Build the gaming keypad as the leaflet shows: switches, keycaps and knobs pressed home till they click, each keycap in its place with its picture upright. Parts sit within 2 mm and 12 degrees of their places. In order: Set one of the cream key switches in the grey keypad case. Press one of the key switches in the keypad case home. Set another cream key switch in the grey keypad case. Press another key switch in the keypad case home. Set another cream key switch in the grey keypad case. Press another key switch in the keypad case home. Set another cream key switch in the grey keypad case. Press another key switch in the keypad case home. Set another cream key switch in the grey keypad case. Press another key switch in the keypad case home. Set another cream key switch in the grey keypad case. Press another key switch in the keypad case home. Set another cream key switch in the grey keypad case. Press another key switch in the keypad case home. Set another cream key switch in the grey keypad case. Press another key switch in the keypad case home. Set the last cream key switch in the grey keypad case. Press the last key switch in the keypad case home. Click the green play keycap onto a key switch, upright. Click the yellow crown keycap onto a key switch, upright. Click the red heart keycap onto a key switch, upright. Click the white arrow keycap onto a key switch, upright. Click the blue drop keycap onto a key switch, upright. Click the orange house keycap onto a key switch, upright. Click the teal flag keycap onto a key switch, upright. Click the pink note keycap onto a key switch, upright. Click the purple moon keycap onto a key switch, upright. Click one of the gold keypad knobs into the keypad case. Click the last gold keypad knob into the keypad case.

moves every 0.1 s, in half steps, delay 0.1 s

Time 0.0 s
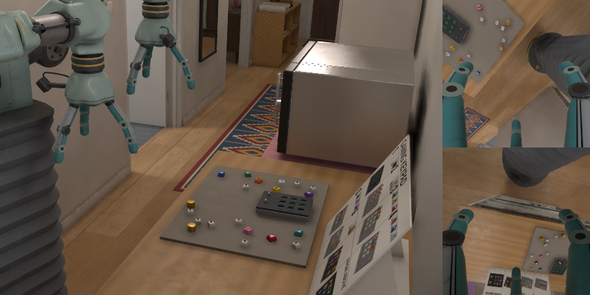C523 R438604505500600500559500581142t500418647i571541647m429541647e400546446 L462589566500600500441500419142t500582647i571459647m429459647e446518633

R496498499 L496498499
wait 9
R498492500 L498490500
R498478500e500482502 L498476500e501480498
R496458501e500464502 L496458501e501462498
R496444499e500450500 L496446499e503448497
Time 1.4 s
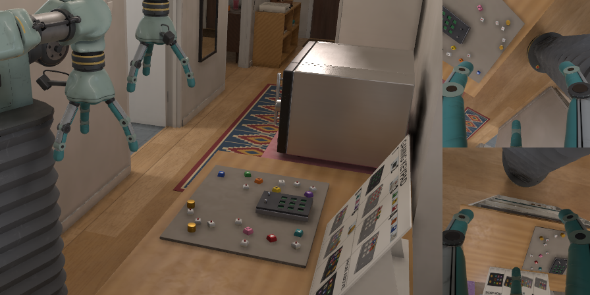C523 R438602505499600500559500581142t500418647i571541647m429541647e400545446 L462587566500600500441500419142t500582647i571459647m429459647e445518633

R496446499e502450500 L496446499e505448497
R496456499e502456500 L496456499e507454496
R498472499e502472501 L498472499e507468496
Le505486497
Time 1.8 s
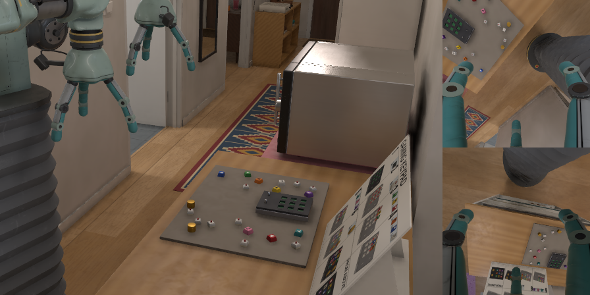C523 R438592505500600500559500581142t500418647i571541647m429541647e400534446 L462577566500600500441500419142t500582647i571459647m429459647e445507633

hold
R496500501 L496498501
hold
hold
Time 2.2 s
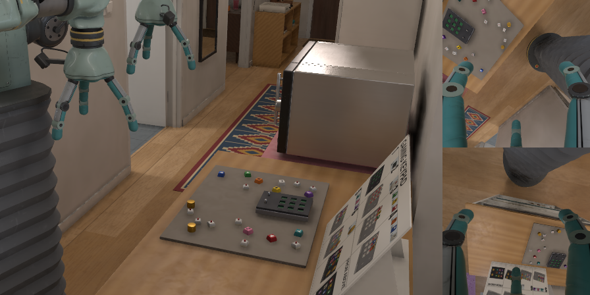C523 R438593505500600500559500581142t500418647i571541647m429541647e400534446 L462577566500600500441500419142t500582647i571459647m429459647e445507633

hold
R496496499 B502504499
B507513496
B514526492
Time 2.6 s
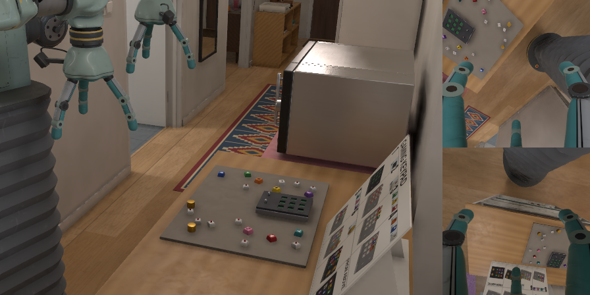C523 R439592505500600500559500581142t500418647i571541647m429541647e402534447 L463576566500600500441500419142t500582647i571459647m429459647e448507634

B520537488
B525545486
B527549485
B527549485
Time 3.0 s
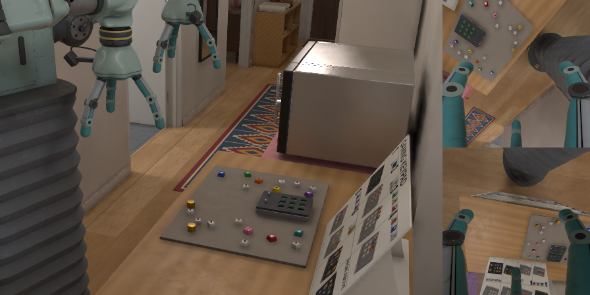C523 R457593511500600500562500578142t500418647i571541647m429541647e416534454 L484577571500600500438500422142t500582647i571459647m429459647e470507638

B524545486
B519536489
B513524492
B506511496
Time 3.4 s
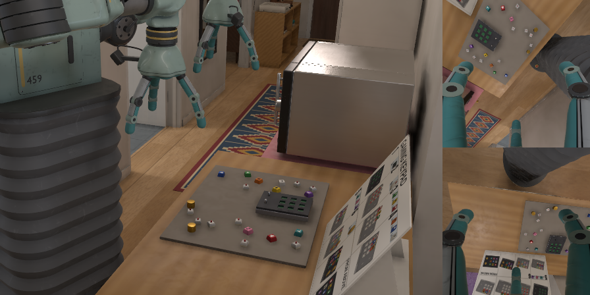C523 R473593515499600500565501576142t500418647i571541647m429541647e428534458 L502578574499600500435499424142t500582647i571459647m429459647e488506642

hold
hold
hold
hold
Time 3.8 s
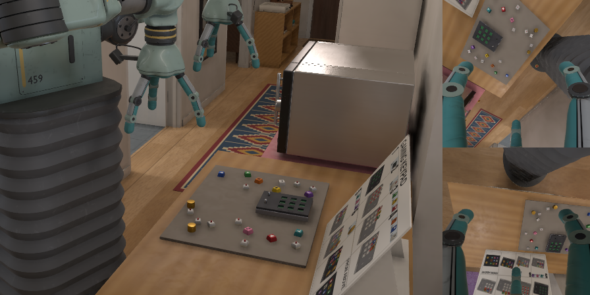C523 R470592514500600500565500576142t500418647i571541647m429541647e428534458 L499576573500600500435500424142t500582647i571459647m429459647e489506642

hold
hold
hold
hold
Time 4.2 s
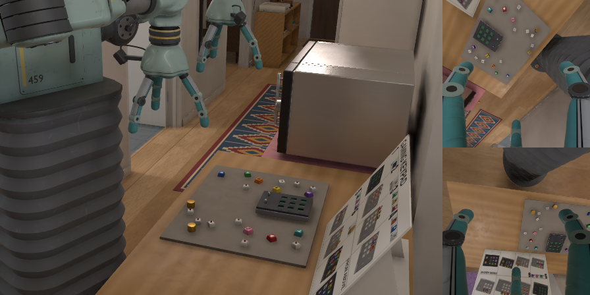C523 R473593515499600500565500576142t500418647i571541647m429541647e429534459 L502577574499600500435499424142t500582647i571459647m429459647e489507642

hold
hold
hold
R490498492
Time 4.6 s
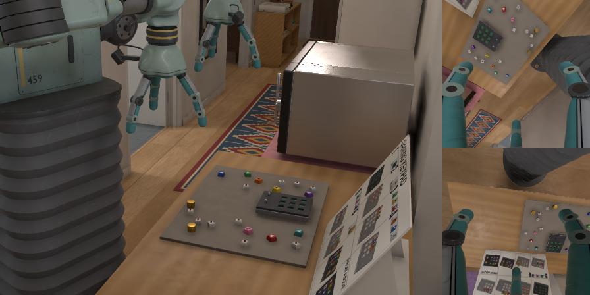C523 R471592515500600500565500576142t500418647i571541647m429541647e429534459 L500577574500600500435500424142t500582647i571459647m429459647e489506642

R479498482
R458496461
R439496445
R426496429
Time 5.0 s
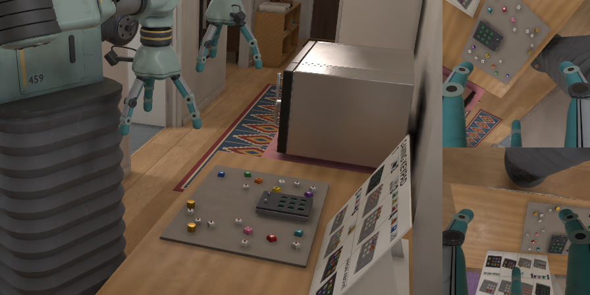C523 R467592510500600500565500576142t500418647i571541647m429541647e426534455 L501577574500600500435499424142t500582647i571459647m429459647e489507642

R420496424
R420496423
R420496424
R420498424
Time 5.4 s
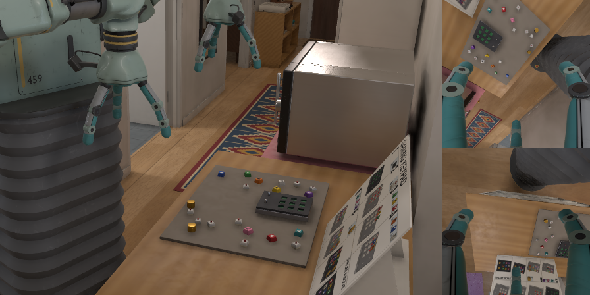C523 R451592495500600500565500576142t500418647i571541647m429541647e408534440 L501577574500600500435500424142t500582647i571459647m429459647e489507642

R421498426
R421500428
R425500436
R441500450
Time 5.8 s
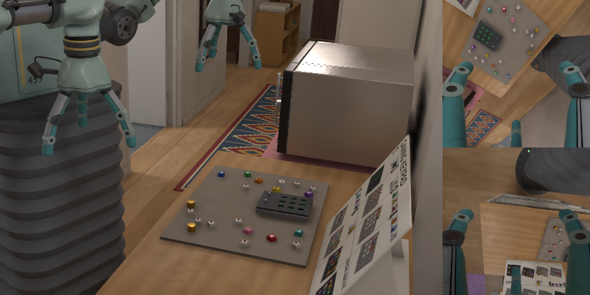C523 R438592482500600500565500576142t500418647i571541647m429541647e389536430 L501577574500600500435500424142t500582647i571459647m429459647e489507643

R459500467
R480500484
hold
R498498500
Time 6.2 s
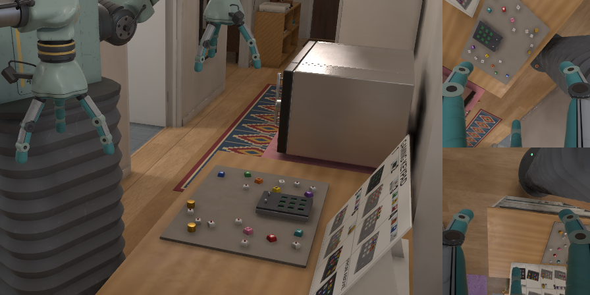C523 R432593477500600500565500576142t500418647i571541647m429541647e382536428 L501577574500600500435500424142t500582647i571459647m429459647e489507642

hold
hold
hold
hold
R494496501
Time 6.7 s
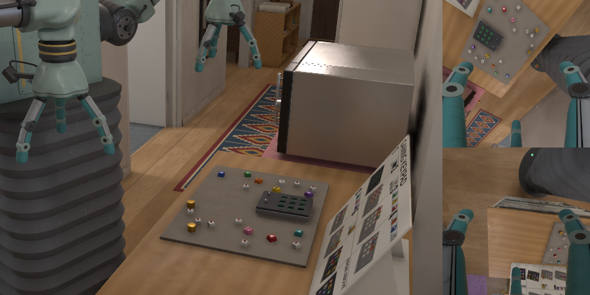C523 R433593477500600500565500576142t500418647i571541647m429541647e382536428 L501577574500600500435500424142t500582647i571459647m429459647e489507642

R494496501
hold
hold
hold
L499498502
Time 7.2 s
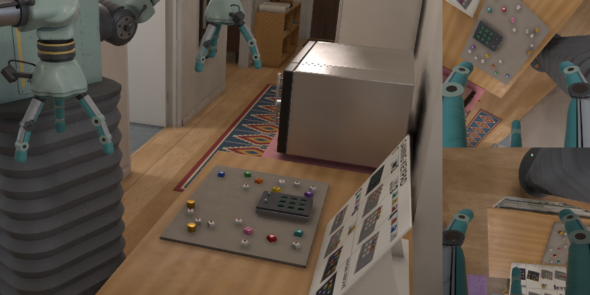C523 R432592477500600500565500576142t500418647i571541647m429541647e382536428 L501577574500600500435500424142t500582647i571459647m429459647e489507642

L501496506500496500500
L509496510498492499500
L514494515495488497500
L522494522493484498500
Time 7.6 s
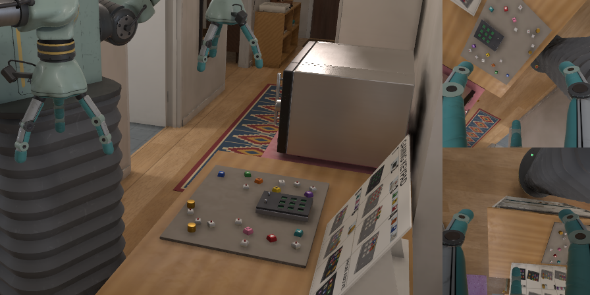C523 R432592477500600500565500576142t500418647i571541647m429541647e382536428 L503577575500600499438499421142t500582647i571459647m429459647e489508645

L525494529493480498500
L531496534491476498500
L534498539489472498500e488532538
L539502542490470500500
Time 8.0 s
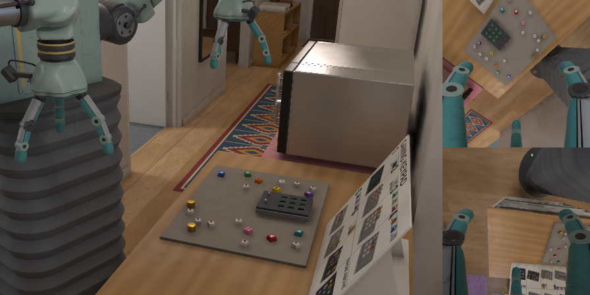C523 R432592477500600500565500576142t500418647i571541647m429541647e382536428 L509576581502600493450495413142t500582647i571459647m429459647e487514652

L540506546488468503500
L540512546488468503500
L540520546487466505500
L539528544487466505500e501570537
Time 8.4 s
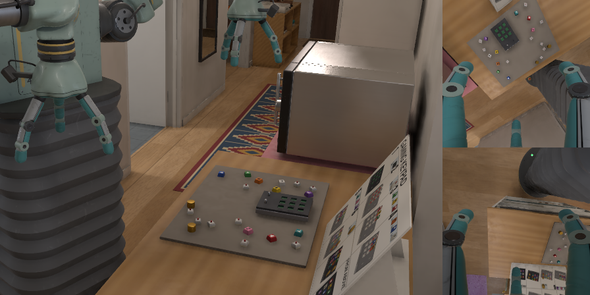C523 R432592477500600500565500576142t500418647i571541647m429541647e382536428 L517579589502599485470486406142t500582647i571459647m429459647e485524661

L538536538487466507500e507578531
L534542531490468511500e514582523
L534548523491470513500e521584511
R496498499 L534552512491474514500e526586504
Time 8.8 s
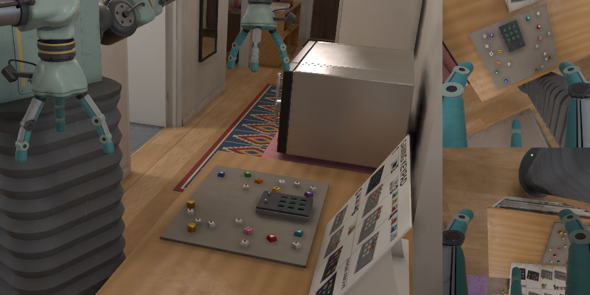C523 R432592477500600500565500576142t500418647i571541647m429541647e382536428 L524587595499597477491477403142t500582647i571459647m429459647e486539666

L531556499493476514500e532586495
L528558487495478514500e539582482
L525558476497482513500e545580473
L527554465499486513500e548576462
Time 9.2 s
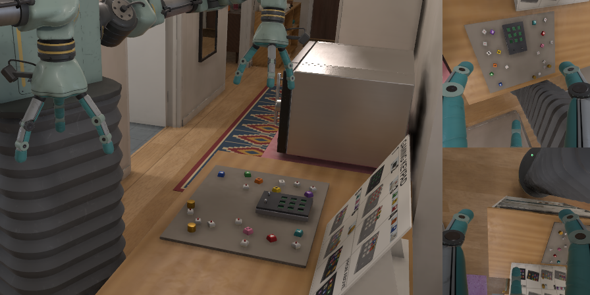C523 R432592477500600500565500576142t500418647i571541647m429541647e382536428 L530596594494596472506473404142t500582647i571459647m429459647e490550666

Re502500501 L524548455503488512500e554566450
L525540449505490511500e556552443
L523532443508492506500e557536437
L522526439512494505500e557530429
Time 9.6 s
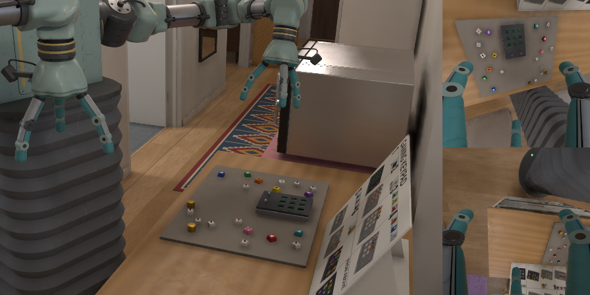C523 R432592477500600500565500576142t500418647i571541647m429541647e382536428 L536606584488596474516476404142t500582647i571459647m429459647e501563655

L521516440513496501500e555514427
L521508442514496499500e549506429
L522500445516498496500e543492432
L521494452515498494500e539486433
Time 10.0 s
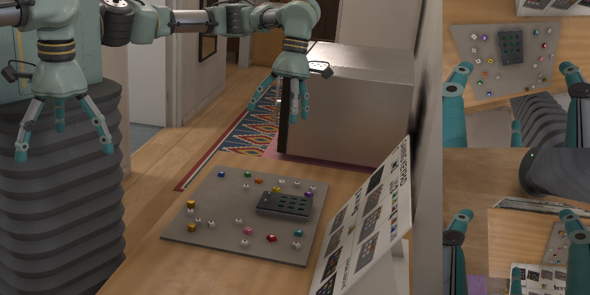C523 R432592477500600500565500576142t500418647i571541647m429541647e382536428 L540609575488597481519483403142t500582647i571459647m429459647e508565646

L520488456515496492500e535478438
L519484460514496490500e531478439
L516480465514496490500e528478444
Re502502500 L516480472514496490500e521476450
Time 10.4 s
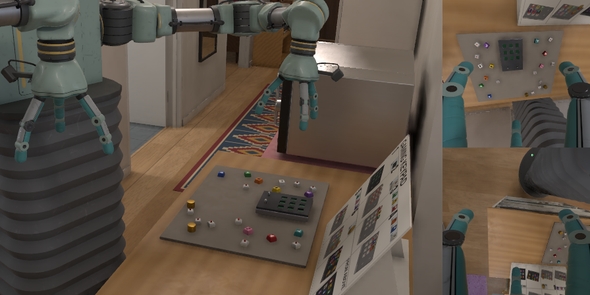C523 R432592477500600500565500576142t500418647i571541647m429541647e382536428 L545607566493599491520493402142t500582647i571459647m429459647e515561632

L515480476512496491500e516476457
L512480483510498491500e513478462
L509480486508498492500e510480471
L506486490507498494500e508482473
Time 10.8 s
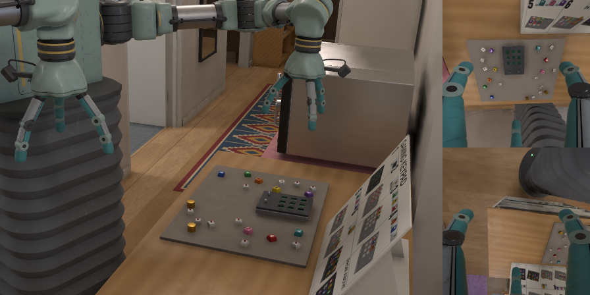C523 R432592477500600500565500576142t500418647i571541647m429541647e382536428 L548604562498600498522499402142t500582647i571459647m429459647e518556626

L502490493
L500494498
hold
hold
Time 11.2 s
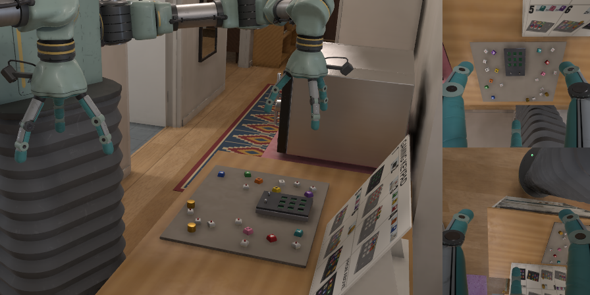C523 R432592477500600500565500576142t500418647i571541647m429541647e382536428 L549603562499600500523500403142t500582647i571459647m429459647e518555625

hold
hold
hold
L496496499
L494494499
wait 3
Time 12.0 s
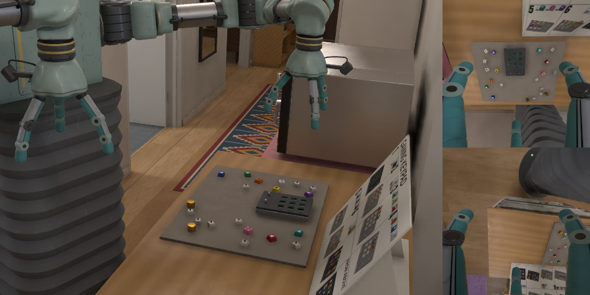C523 R432592477500600500565500576142t500418647i571541647m429541647e382536428 L548603562499600500522500403142t500582647i571459647m429459647e518555625

L491506504t500495500i496503500m505503500
L484520512t500488500i489506500m511506500
L473542525500498498500t500488500i490506500m510506500
L463558536t500491500i491505500m509505500
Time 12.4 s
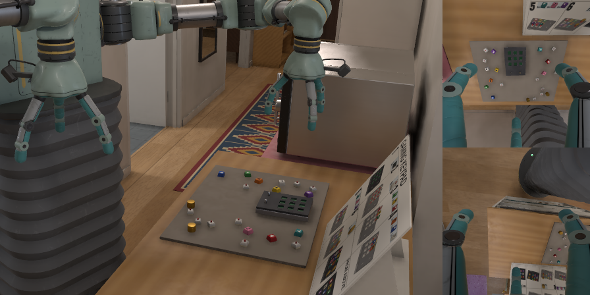C523 R432592477500600500565500576142t500418647i571541647m429541647e382536428 L546607564500600500523500403126t500571647i562465647m439465647e517557628

L455570544500498500500t500494500i490505500m510506500
L450578547500498500500t500495500i490505500m510506500
L448580549t500495500i491505500m509505500
L446580550500498500500t500493500i491506500m510505500
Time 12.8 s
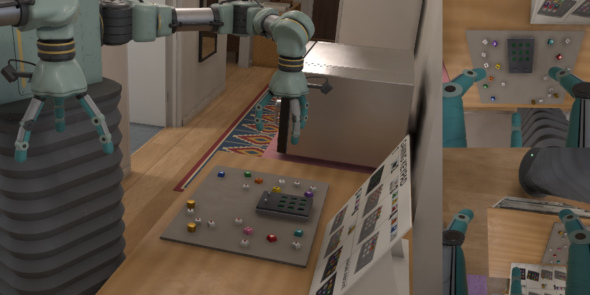C523 R432592477500600500565500576142t500418647i571541647m429541647e382536428 L538621572500600500524500403105t500564647i551470647m450471647e512563638

L446578550t500492500i490506500m510506500
L444580548500498500500t500492500i490506500m510506500
L444580548500498500500t500492500i490506500m510506500
L446582550500498500500t500492500i490506500m510506500
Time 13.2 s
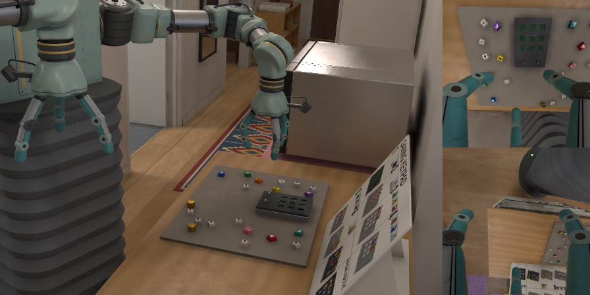C523 R432592477500600500565500576142t500418647i571541647m429541647e382536428 L529636581500600500525500403080t500554647i539477647m461478647e507567648

L450584549500498500500t500492500i489506500m511506500
L453588546500498500500t500490500i489506500m511506500
L463580536500498500500t500488500i489506500m511506500
L475570524t500488500i495503500m505503500
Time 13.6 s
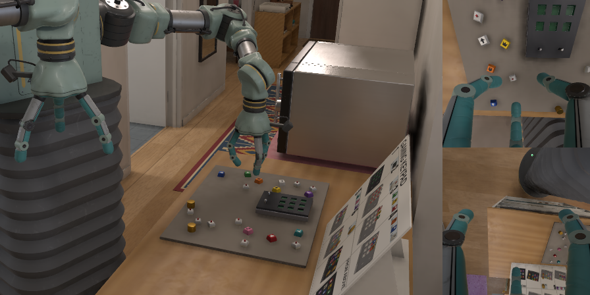C523 R432592477500600500565500576142t500418647i571541647m429541647e382536428 L521651589500600500526500404057t500544647i528483647m472484647e503568653

L488548511t500487500i495503500m505503500
L495530503t500487500i496502500
Lt500496499i493504498m507504498
Lt500489495i483510492m517510492
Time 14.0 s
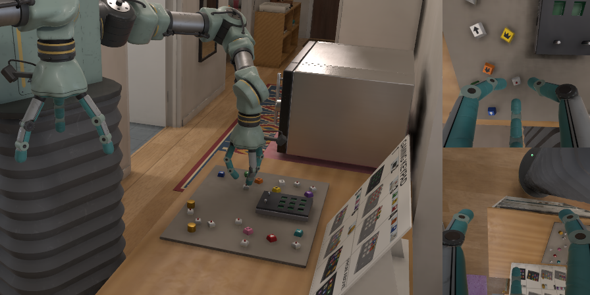C523 R432592477500600500565500576142t500418647i571541647m429541647e382536428 L519660591500600500527500404035t500528647i521488647m479488647e502571653

Lt500497500i501500500m499500500
Li505497502m495497502
hold
L498498499500498500500
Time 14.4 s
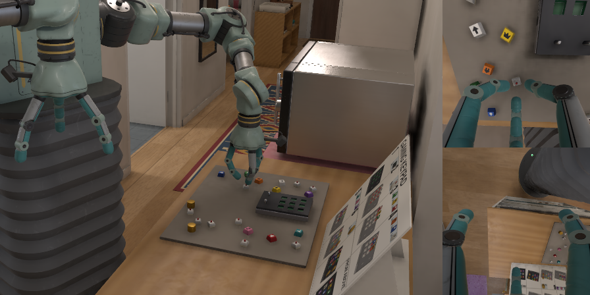C523 R432592477500600500565500576142t500418647i571541647m429541647e382536428 L519660591500600500527500404031t500525647i520488646m480488646e502571653

L500504498500496500500
L501512498500494500500
L501520498
L500524498
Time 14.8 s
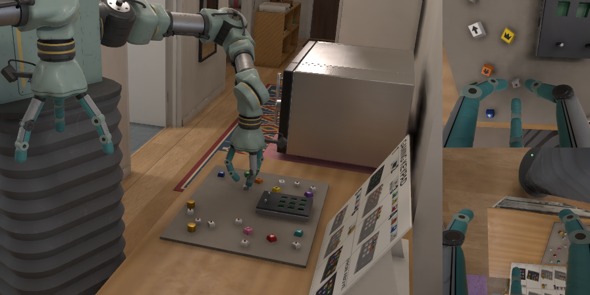C523 R432592477500600500565500576142t500418647i571541647m429541647e382536428 L520662591500600500529500404033t500525647i521488647m479488647e503572652

L498524499
L496520501
L497514503
L497508503
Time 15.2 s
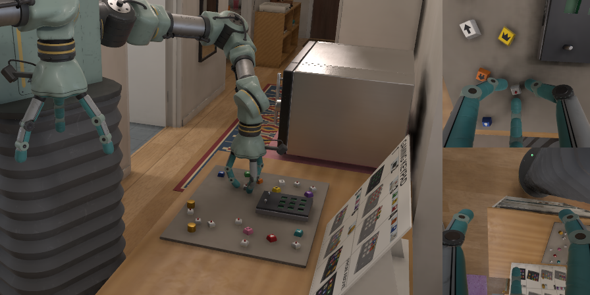C523 R432592477500600500565500576142t500418647i571541647m429541647e382536428 L520666591500600500530500404033t500524647i521487647m479488647e504574651

L497506503
hold
hold
L499502502t500496500i497502500m503502500
L499498502t500497499i496502499m503502499
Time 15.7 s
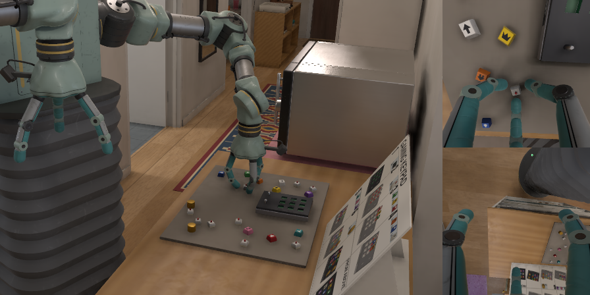C523 R432592477500600500565500576142t500418647i571541647m429541647e382536428 L520666591500600500530500404033t500525647i521487646m479488646e504574651

L499496502t500496498i496503498m504503498
Lt500496499i496503499m504502499
Lm503502499
L496494499t500499500i498501500
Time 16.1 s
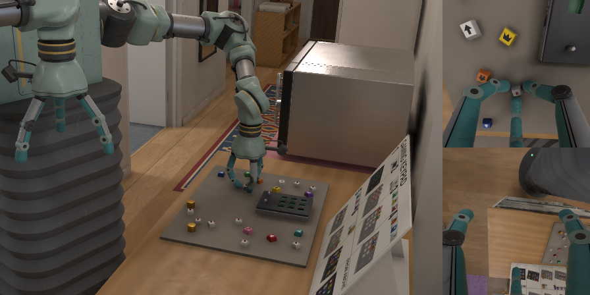C523 R432592477500600500565500576142t500418647i571541647m429541647e382536428 L520667591500600500530500404024t500520645i517490645m483490645e503574651

Lt500498501i498501501m502501501
Lt500498501i498501501
Lt500497501i498501501
Lt500496501i496502501m503502501
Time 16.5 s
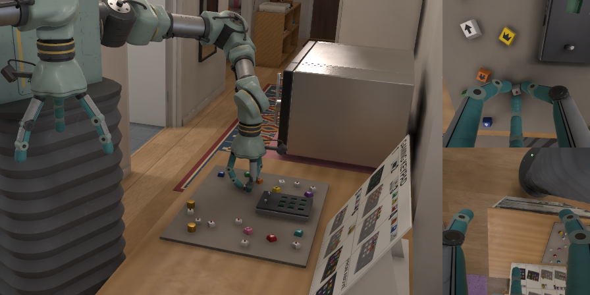C523 R432592477500600500565500576142t500418647i571541647m429541647e382536428 L520666591500600500529500404019t500518646i515492646m485491646e503574651

Lt500495500i496502500
Lt500499500i499501500m501500500
L496492501t500497498i496503497m504502497
L496486501
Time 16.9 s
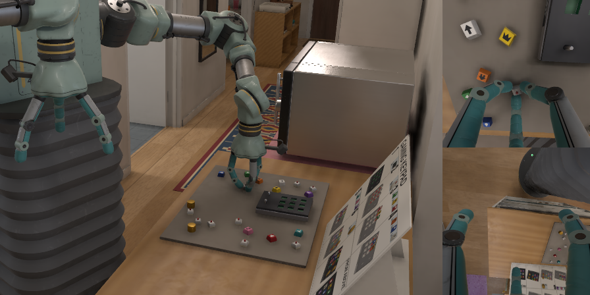C523 R432592477500600500565500576142t500418647i571541647m429541647e382536428 L520666591500600500529500404016t500516647i514492647m486492647e503574651

L496476499500496500500
L499466496500492500500i496502498
L507452488500476500500m503502499
L521444476500460500500
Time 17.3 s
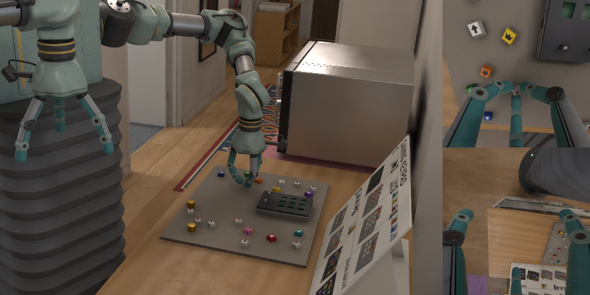C523 R432592477500600500565500576142t500418647i571541647m429541647e382536428 L521661590500600500535500406015t500515647i513492647m486492646e503572652

L541448455500444500500
L561460436500436500500e538510444
L572476421500432500500
L574488414500430500500
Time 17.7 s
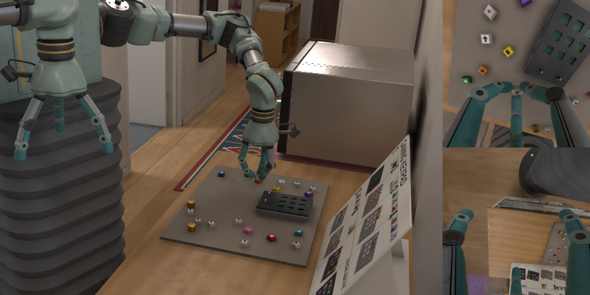C523 R432592477500600500565500576142t500418647i571541647m429541647e382536428 L529653582500600500564500423015t500515647i513492647m486492646e506572647

L574494412500430498500
L572496415501430498500
L571496419501430498500
L563500427500432500500
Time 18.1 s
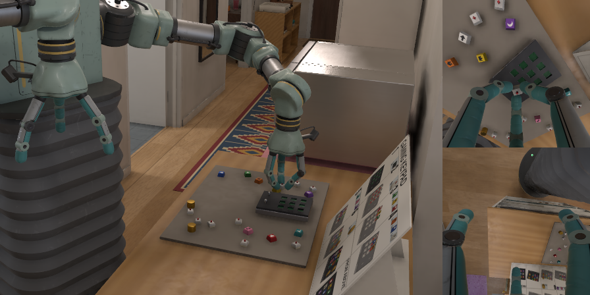C523 R432592477500600500565500576142t500418647i571541647m429541647e382536428 L545653564500600500593500464015t500515647i513492647m486492646e516578627

L548504443500438498500
L530510462500450498500
L512512481500466498500
L502514493
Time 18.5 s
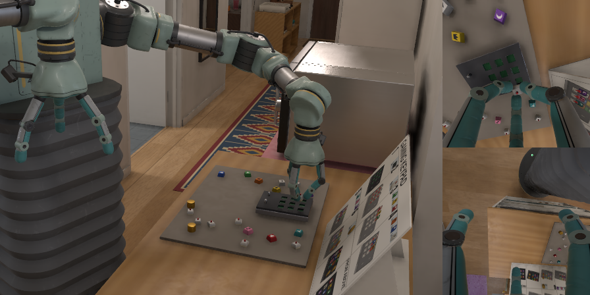C523 R432592477500600500565500576142t500418647i571541647m429541647e382536428 L552654556499600500600501495015t500515647i513492647m486492646e518581618

L498514500500494498500
L496512501
L496508501
L496504499
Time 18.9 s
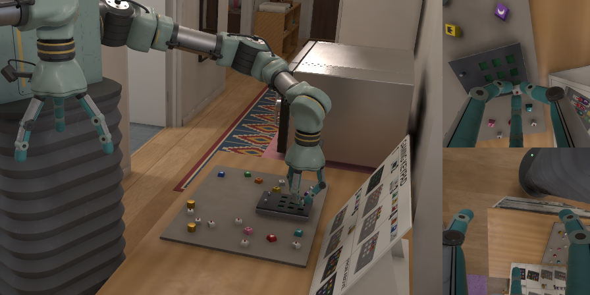C523 R432592477500600500565500576142t500418647i571541647m429541647e382536428 L552657556500600500600500500015t500515647i513492647m486492646e518583616

L498502499
Lm504501498
hold
hold
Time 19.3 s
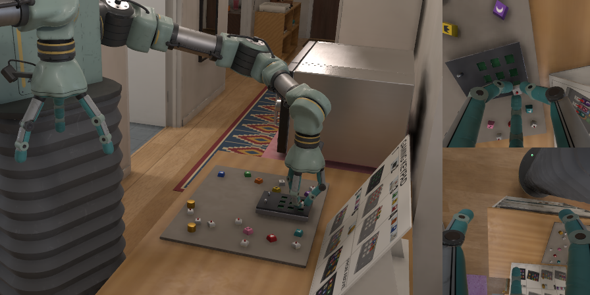C523 R432592477500600500565500576142t500418647i571541647m429541647e382536428 L552658556500600500600500500015t500515647i513492647m487492646e517584616

L497498503500502500500
L499502502
L498506500
L498506500
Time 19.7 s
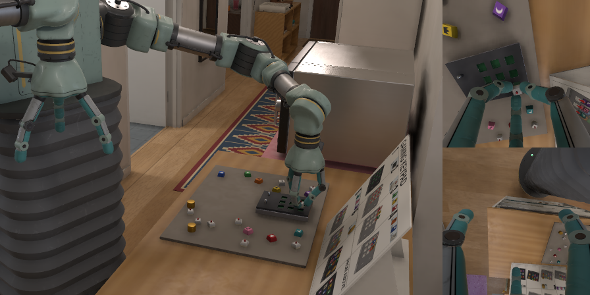C523 R432592477500600500565500576142t500418647i571541647m429541647e382536428 L552659556500600500600500499015t500515647i513492647m487492646e517584616

L496504501
L496502501
L498502500
L498502499
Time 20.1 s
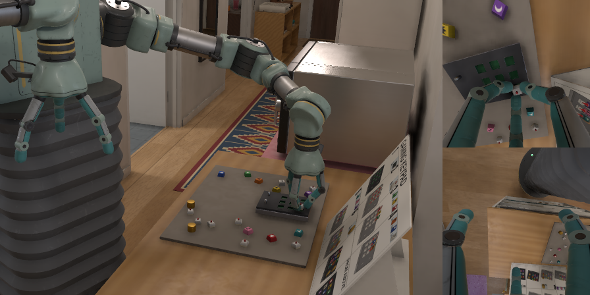C523 R432592477500600500565500576142t500418647i571541647m429541647e382536428 L552661556500600500600500499015t500515647i513492647m487492646e517585616

hold
hold
hold
L498498500t500496498i495504497m505502498
L498500500t500494497i493505496m507503497
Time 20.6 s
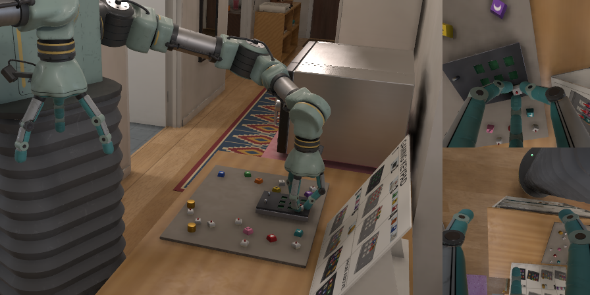C523 R432592477500600500565500576142t500418647i571541647m429541647e382536428 L552661556500600500600500499014t500515647i513492646m487492646e517585615

L498502500i492505496
Lt500496498i494504497m505503498
Lt500501500i499500500m500501500
Lt500503501i502498501m498499501
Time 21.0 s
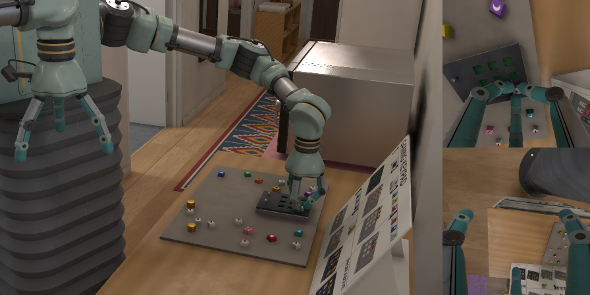C523 R432592477500600500565500576142t500418647i571541647m429541647e382536428 L553662556500600500600500499011t500513645i512494646m488493645e517585615

Lt500504501i503497501m497498501
Li503498500m497498500
hold
hold
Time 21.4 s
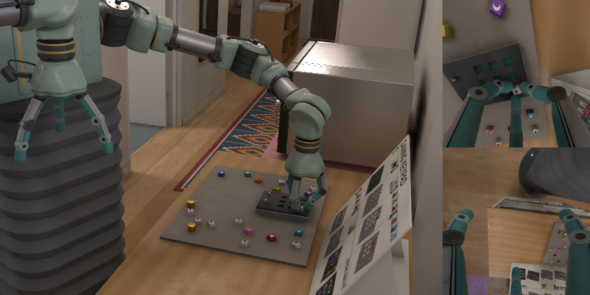C523 R432592477500600500565500576142t500418647i571541647m429541647e382536428 L553661556500600500600500499017t500516646i514492646m485491646e517585615

L496494501t500502500
L496490501t500505501i503498501m498499501
L498482500t500505501
L498476499
